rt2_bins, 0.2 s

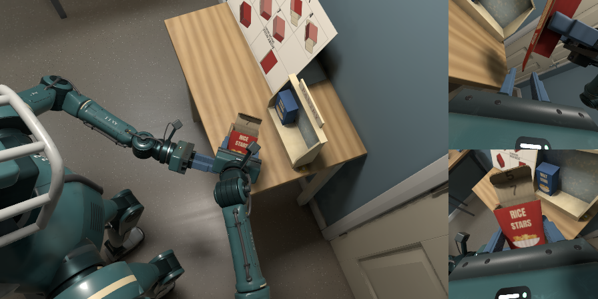R 507 -65 979, 57 54 -63, 61 -78 -12, 69. L 433 -49 899, 62 -77 -12, -48 -50 72, 30. Base. Camera 254 -328 1935, 21 28 -94, 81 -59 0

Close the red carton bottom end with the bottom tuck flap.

0 128 128 128 128 128 128 117 134 120 126 141 113 126 223 128 128 128
